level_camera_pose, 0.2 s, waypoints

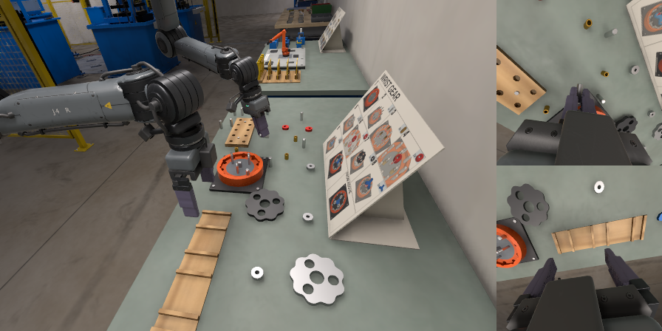R -127 349 388, 0 100 0, -18 0 -98, 94. L 19 421 758, 23 97 -8, 51 -19 -84, 11. Base. Camera 506, -4 59 80, 100 7 0
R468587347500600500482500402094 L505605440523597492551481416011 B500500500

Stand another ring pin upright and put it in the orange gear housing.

L507602440508600497582492443000 B500500499
